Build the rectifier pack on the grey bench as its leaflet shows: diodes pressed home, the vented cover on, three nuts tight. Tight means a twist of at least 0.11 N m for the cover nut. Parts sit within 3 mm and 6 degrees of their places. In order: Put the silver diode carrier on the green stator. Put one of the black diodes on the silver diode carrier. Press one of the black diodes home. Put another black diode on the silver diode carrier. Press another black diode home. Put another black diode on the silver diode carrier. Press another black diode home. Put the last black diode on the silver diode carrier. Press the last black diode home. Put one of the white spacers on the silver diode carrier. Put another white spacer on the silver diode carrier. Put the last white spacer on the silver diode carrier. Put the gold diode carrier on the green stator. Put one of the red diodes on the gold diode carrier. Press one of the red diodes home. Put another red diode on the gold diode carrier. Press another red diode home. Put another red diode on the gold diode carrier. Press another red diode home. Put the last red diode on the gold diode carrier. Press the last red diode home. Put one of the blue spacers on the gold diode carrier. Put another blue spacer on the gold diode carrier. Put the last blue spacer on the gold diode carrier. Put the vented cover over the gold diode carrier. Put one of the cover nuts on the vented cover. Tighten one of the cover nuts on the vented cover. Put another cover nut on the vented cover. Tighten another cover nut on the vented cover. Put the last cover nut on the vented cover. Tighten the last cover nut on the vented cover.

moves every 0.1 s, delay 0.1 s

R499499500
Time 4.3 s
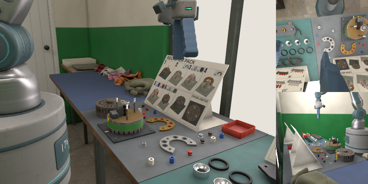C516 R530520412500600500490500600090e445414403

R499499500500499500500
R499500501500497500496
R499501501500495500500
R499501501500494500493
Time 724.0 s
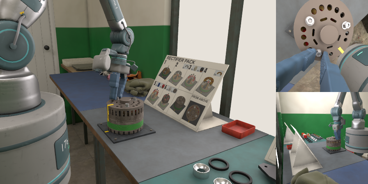C516 R475569467487596477452474416016e449426444

R500499497500482500500
R501499497500482499500
R501499498500482499500
R500499498500482500500
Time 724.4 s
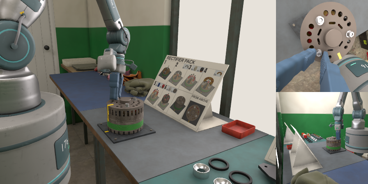C516 R476569466494596474476474406016e447426444

R500499498500481500500
R501499497500481500500
R501499498500482500500
R502499498500482500500
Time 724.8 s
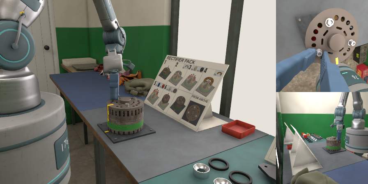C516 R476569466501596474503474404016e445425445

R501499498500482500500
R501498498500482500500
R501498498500481499500
R502499498501482499500
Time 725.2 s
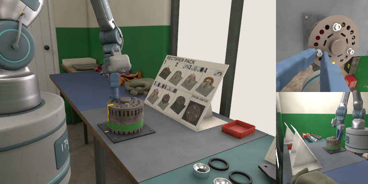C516 R477569465507596474529473408016e444424444

R501500499501485500500
R501499499500489500500
R500498499500494500500
hold
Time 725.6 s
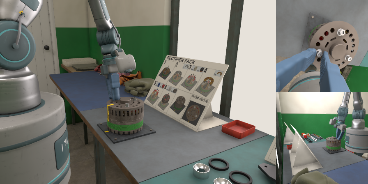C516 R478569465512596477548474416016e442423444

hold
hold
R499500500
R499501500500500499493
R499500500
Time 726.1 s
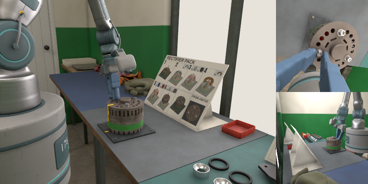C516 R478569465513597477548474416016e442423444

hold
R499499499501500500496
hold
hold
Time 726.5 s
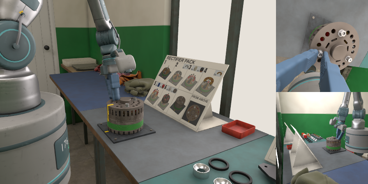C516 R478570466513597478548474416012e442424444

R499499499500501500500
R499499499500505500500
R498499499500509500500
R498499499500514500500
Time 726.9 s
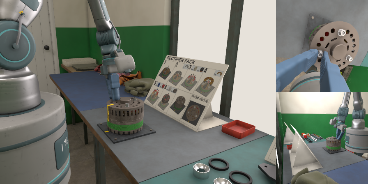C516 R478570466512597477544474414012e442424444

R498499499500518500500
R498499499500519500500
R498499499500519500500
R498499499501520500500
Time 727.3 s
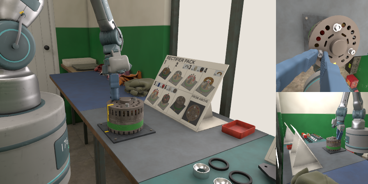C516 R477570466506597474521474406012e444425445

R498499500501520499500
R498499500500520499500
R498499500500520500500
R498499500500520500500
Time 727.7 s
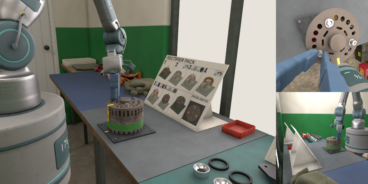C516 R476570467498597474492474404012e446426445

R498499500500520500500
R498499500500520500500
R498499500500519500500
R498499500500519499500
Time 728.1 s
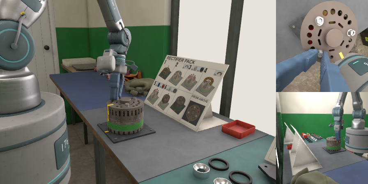C516 R476570467491597476464474410012e448427445

R498499500500520499500
R499499500501520500500
R499499500501520500500
R499499500500520500500
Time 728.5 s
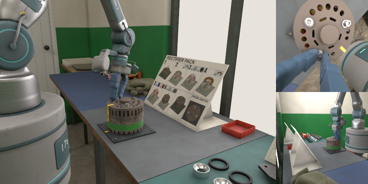C516 R475570468484597480440475424012e450427444

R499499500500519500500
R499499500500519500500
R499499500500520500500
R499499500500520500500
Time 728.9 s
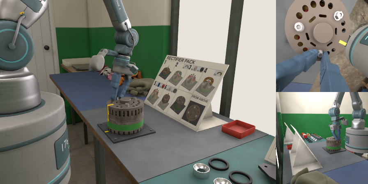C516 R475570469479597485421474444012e452427442

R499499500500520499500
R499499500500520499500
R499499500500519500500
R499499500500519500500
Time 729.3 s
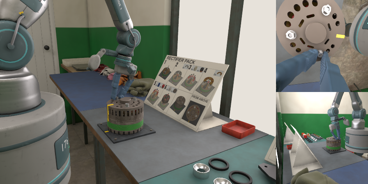C516 R476570470476597492408475470012e453427441

R499499500500519500500
R499499499500516500500
R499499499500512500500
R499499498500507500500
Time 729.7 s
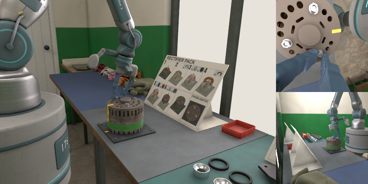C516 R476570471474597498404474494012e454426439

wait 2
R499498498
R499498498500500500514
R499498498500500500505
hold
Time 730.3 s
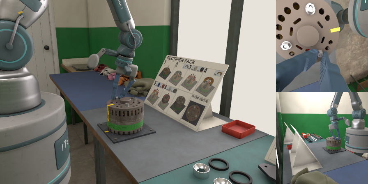C516 R476570471474597500403474498011e454426438

hold
hold
R499499500
hold
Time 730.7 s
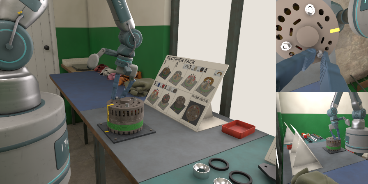C516 R476570470474597499403474498017e454426438

R498498499
R498498498500499500500
R498499498500495500500
R498499498500491500500
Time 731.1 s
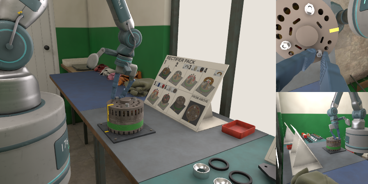C516 R476569470474597499403474497017e454426438

R498499498500487500500
R498498498500483499500
R498498497500481499500
R499498497500481500500
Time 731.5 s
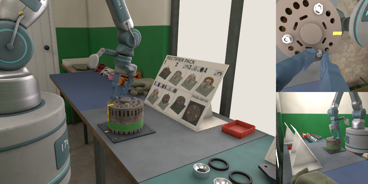C516 R475569470476597494406475476017e453426439

R499499497500482500500
R499499497500482500500
R498498496500482500500
R499498496500482500500
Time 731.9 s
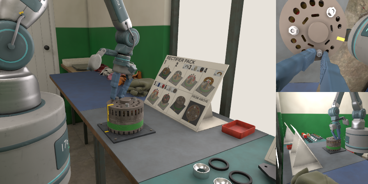C516 R475569469478597487416474451017e452427441

R499498496500482500500
R500499497500481500500
R500499497500481500500
R500499497500482500500
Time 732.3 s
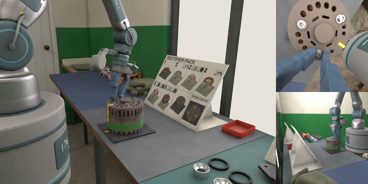C516 R475569468482597482433474430017e451427442

R499499497500482499500
R499499497500482499500
R500499497499482500500
R501499497500481500500
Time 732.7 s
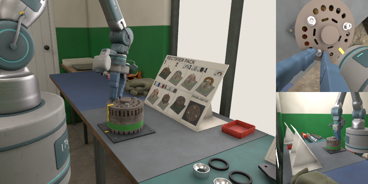C516 R475569467488597478454474415017e449426444

R501499497500481500500
R500498497500482499500
R501499498500482499500
R501499497500482500500
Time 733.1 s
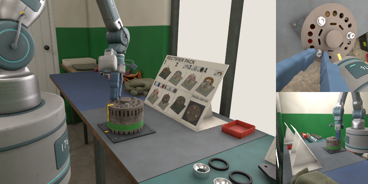C516 R476569466495597475479474406017e447426444

R501499497500482500500
R501498498500482500500
R500498498500481500500
R501499498500481499500
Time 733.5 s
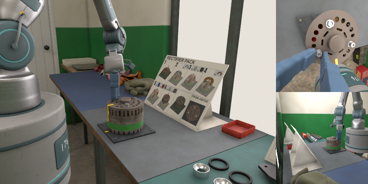C516 R477569466501597474506474404017e445425444

R501499498500482499500
R501499498500482500500
R501499498500482500500
R501499499500482500500
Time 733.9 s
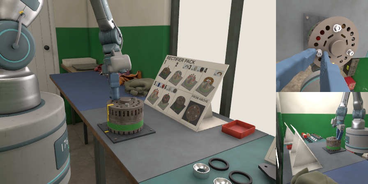C516 R477569465508597475532474409017e443424444

R501499499500485500500
R501499499501489499500
R500499498501494499500
hold
